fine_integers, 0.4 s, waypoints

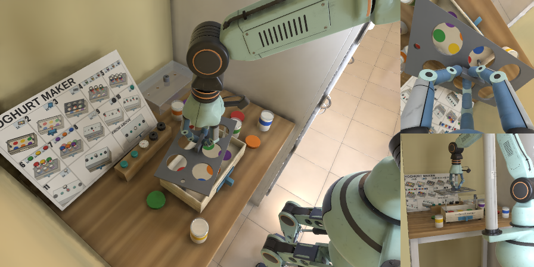R 426 224 1040, 1 0 -100, -26 97 0, 12, tips 0 -19 145, 10 5 146, -10 5 146. Base. Camera 221 545 1527, 34 -53 -78, -81 -59 4
42639,22413,103999,-4082,31048,47,1179,0,-1908,14523,1026,485,14577,-1003,512,14599,0,0,0

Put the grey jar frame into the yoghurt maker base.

43013,17352,100802,-819,31348,-24,0,0,-786,14016,-866,-437,13379,892,-315,13398,0,7,0
